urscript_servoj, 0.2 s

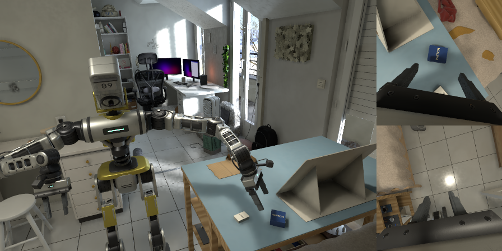R joints 62 64 -56 131 -110 95 60, 397 -242 149, 32 0 -95, 0 -100 0, 45. L joints 74 64 -76 72 -119 73 57, 546 532 100, 31 32 -90, 72 -69 0, 98. Torso joints 421. Base. Camera 1209 48 724, -90 26 -35, 29 95 -6
servoj([1.0863, 1.1120, -0.9748, 2.2820, -1.9252, 1.6664, 1.0496]) # right
rq_move(150) # right
servoj([1.2983, 1.1142, -1.3229, 1.2527, -2.0693, 1.2711, 0.9989]) # left
rq_move(27) # left
set_torso([0.421])
set_base([0.000, 0.000, 0.0000])

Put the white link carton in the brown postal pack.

servoj([1.0861, 1.1136, -0.9741, 2.2836, -1.9244, 1.6660, 1.0500]) # right
servoj([1.2957, 1.0526, -1.3204, 1.0976, -2.0868, 1.2376, 0.9857]) # left
set_base([0.000, 0.000, -0.0003])
